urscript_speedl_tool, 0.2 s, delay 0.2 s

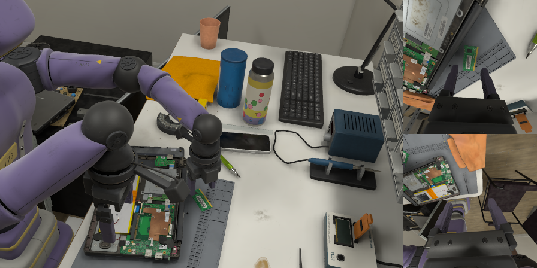R -99 518 408, 0 100 0, -20 0 -98, 68. L 42 734 671, 0 100 0, 89 0 45, 43. Camera 786, 4 65 76, 100 -6 0

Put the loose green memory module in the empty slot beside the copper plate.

speedl(in_tool([0.000, 0.000, 0.000, 0.00, 0.00, 0.00]), a=5) # right
rq_move(0) # right
speedl(in_tool([0.001, 0.001, -0.001, 0.01, 0.01, -0.01]), a=5) # left
rq_move(94) # left
